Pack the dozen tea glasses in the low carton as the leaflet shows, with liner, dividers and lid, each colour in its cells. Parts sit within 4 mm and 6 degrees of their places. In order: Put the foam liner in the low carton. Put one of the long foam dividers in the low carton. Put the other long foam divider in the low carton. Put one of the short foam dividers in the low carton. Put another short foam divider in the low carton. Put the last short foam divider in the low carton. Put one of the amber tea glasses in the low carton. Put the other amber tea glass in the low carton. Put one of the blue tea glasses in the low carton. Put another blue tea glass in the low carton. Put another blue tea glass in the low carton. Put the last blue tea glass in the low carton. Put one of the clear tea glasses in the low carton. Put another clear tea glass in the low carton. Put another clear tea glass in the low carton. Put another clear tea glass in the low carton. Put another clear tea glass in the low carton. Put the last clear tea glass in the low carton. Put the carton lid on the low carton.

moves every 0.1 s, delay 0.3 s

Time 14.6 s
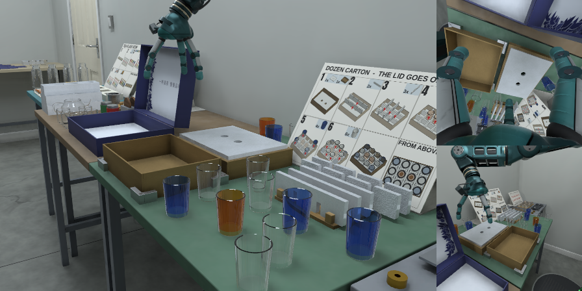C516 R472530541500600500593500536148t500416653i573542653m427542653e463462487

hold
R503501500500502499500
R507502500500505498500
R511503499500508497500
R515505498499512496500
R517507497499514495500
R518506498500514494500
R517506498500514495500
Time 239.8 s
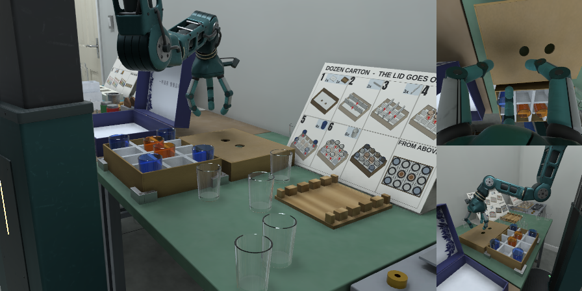C516 R500555541508600503495504400065t500460653i536521653m464521653e467508464

R540498514501510497500
R540498513501510496500
R540497512501509496500
R540497511501508497500
R542497509501508497500
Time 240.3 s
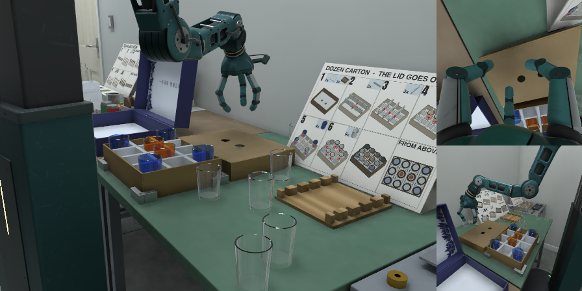C516 R522554549513599503475506403065t500460653i536521653m464521653e476504475

R542497508501509497500
R541498508500509497500
R537498508500507497500
R532498507501506497500
R523498505501505498500
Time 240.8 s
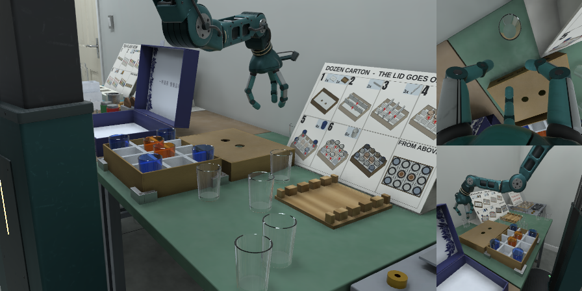C516 R545553554519598501460509409065t500460653i536521653m464521653e488496486

R514498503500503498500
R506498501
R502499500
hold
hold
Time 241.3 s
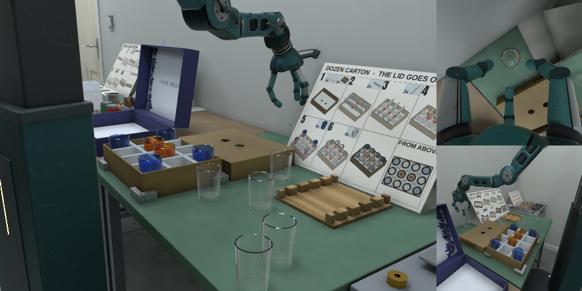C516 R558552557522598500452511413065t500460653i536521653m464521653e495489491

R500502500
R500509500e500509500
R500517500e500518500
R500522500e500522500
R500522501e500521500
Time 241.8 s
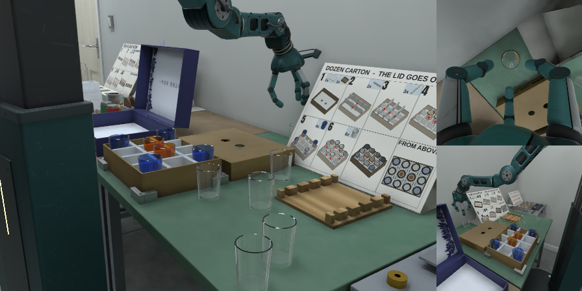C516 R558553557523597500452511413065t500460653i536521653m464521653e495490491

R500518500e500521500
R500509500e500513499
hold
hold
hold
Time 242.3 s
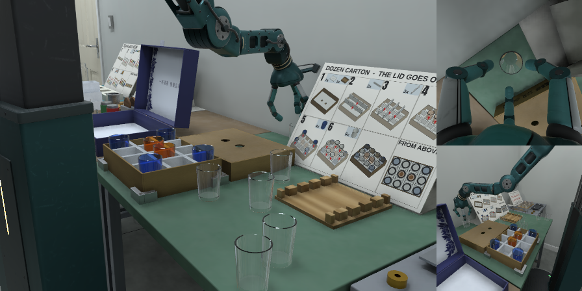C516 R558563557523597500452511413065t500460653i536521653m464521653e495501491

hold
R500501500
R501502500
R502502499
R504502499
R504503498
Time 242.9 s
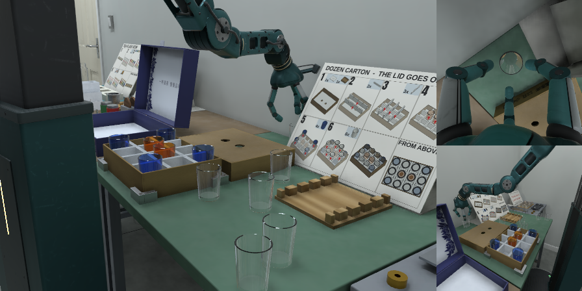C516 R558563557523597500452511413065t500460653i536521653m464521653e495500491

R504503498501501500500
R504504498
R504504499
R503504500
R503505500
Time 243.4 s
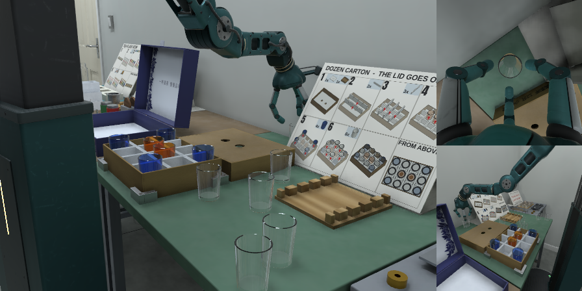C516 R560565556523597500452511413065t500460653i536521653m464521653e496500491

R502505499
R501505499
R500506499
R500506500
R500505500
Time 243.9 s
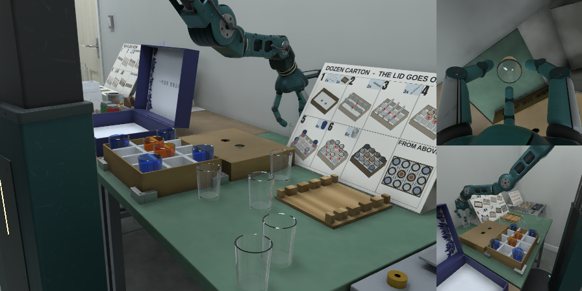C516 R562567556523597500451512413065t500460653i536521653m464521653e498498492

R500506500
R500506499
R500506499
R500505500
R500503500
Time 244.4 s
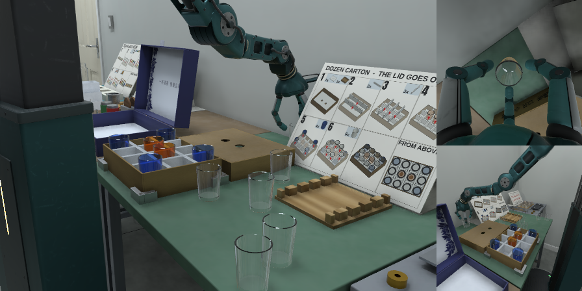C516 R562571556523597500451511413065t500460653i536521653m464521653e498497493

R500502500
R500502500
hold
hold
hold
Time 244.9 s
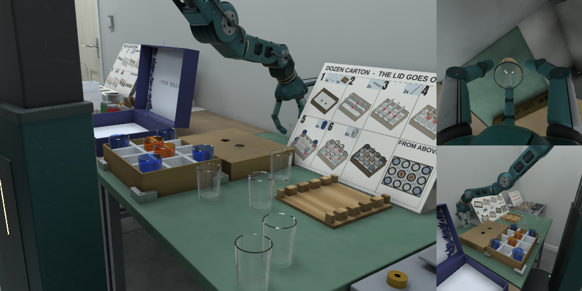C516 R562573555523597500451511413065t500460653i536521653m464521653e499497493

Rt500506500i495497500m505497500
Rt500512500i490494500m510494500
Rt500505500i495497500m505497500
Rt500504498i494497498m505497498
Rt500505498i492495497m508496497
Rt500508497i490494496m510494496
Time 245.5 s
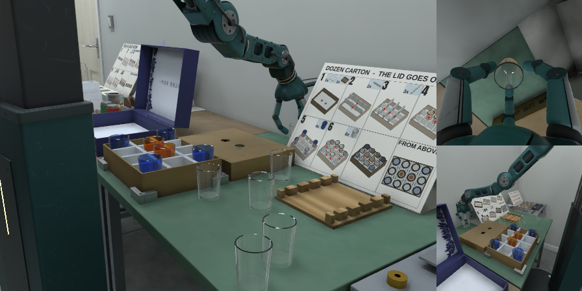C516 R562573555523597500451512413051t500467653i530517653m470517653e499497493

hold
hold
R500496500
R499493501
R496491502
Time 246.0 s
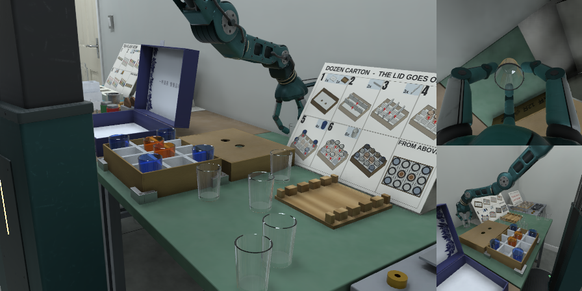C516 R562573555523597500451511413048t500468652i528516652m471516652e499497493

R493489502
R488483502500499500500
R485478501500498500500
R485479499500497500500
R488483497500497501500
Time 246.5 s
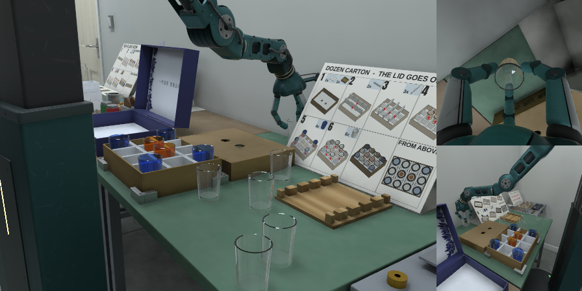C516 R559567556523597501452512413048t500468652i528516652m471516652e495500491

R492488497500498501500
R496492498
R498496499500499500500
R499499500
hold
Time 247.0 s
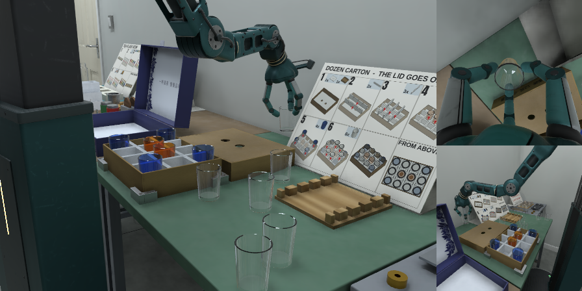C516 R553559555522597502455512411048t500468652i528516652m472516652e491505487

hold
R500499500
R500494500e500495500
R500486500e500486500
R500479500e500479500
R500477500t500506498i492495497m508494497e500477500
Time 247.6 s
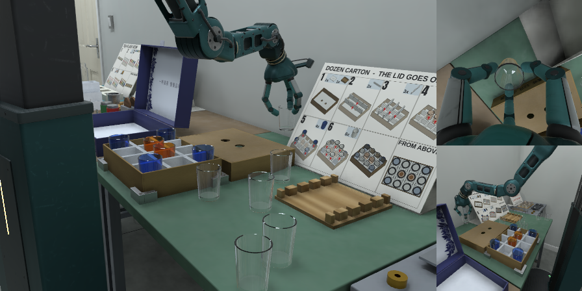C516 R553559555522597502456512411048t500468652i528516652m472516652e491504487

R500479499i492495497m508494497e500478500
R500486499i492495497m508494497e500485500
Ri492495497m508493497
Ri492495497m508493497
Ri492495497m508493497
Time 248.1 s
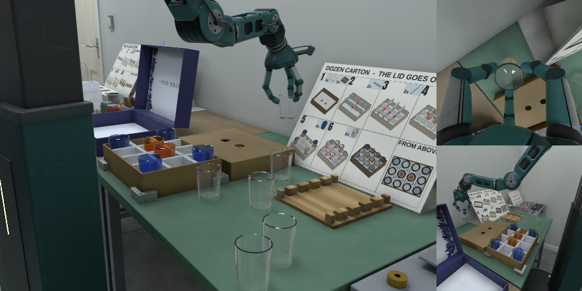C516 R553548555522597502456512411048t500468652i528516652m471516652e491494487

Ri492495497m508493497
Ri492495497m508493497
Ri492495497m508493497 B498500500
Ri492495497m508493497 B489500500
R499499500i492495497m508493497 B474500500
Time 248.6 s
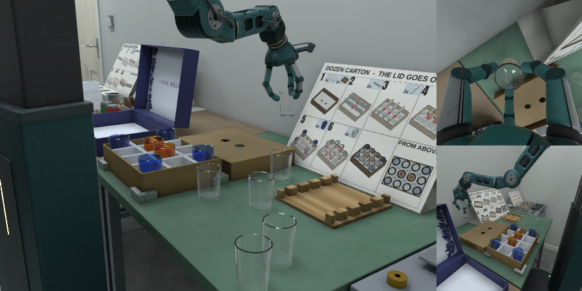C516 R553547555522597502456512411048t500468652i528516652m472516652e491494487

Rm508493497 B459500500
Rm508493497 B449500500
Rm508493497 B445500499
Ri492495498m508493497 B447500499
Ri492494498m508493497 B455500500
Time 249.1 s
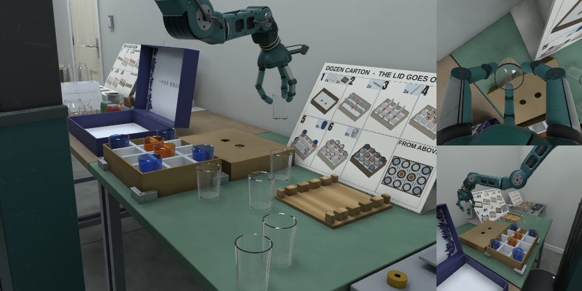C516 R543548544522598502456511411048t500468652i528516652m472516652e480494476

Ri492494498m508493497 B468500500
Ri492494497m508493497 B484500500
Ri492494497m508493497
Ri492494497m508493497
Ri492494497m508492497
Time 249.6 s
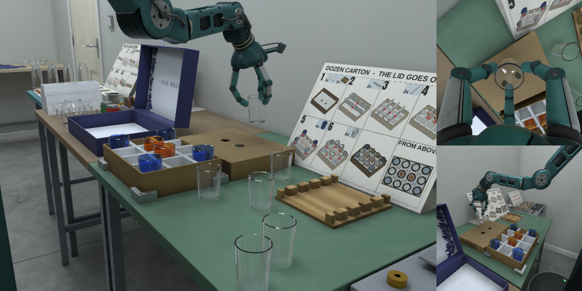C516 R527547528523597502456512411048t500468652i528516652m472516652e465494461

Ri492494497m508492497
Ri492494497m508492497
Ri492494497m508492497
Ri492494497m508492497
Ri492494497m508492497
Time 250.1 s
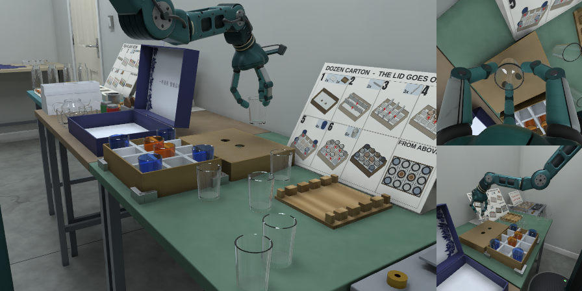C516 R528547529522597502456512411048t500468652i528516652m472516652e466494461

Ri492494497m508492497
Ri492494497m508492497
R496499497500498500500i493494497m508492497
R492500494500494500500i493494497m508492497
R488500490500489500500i493494497m508492497
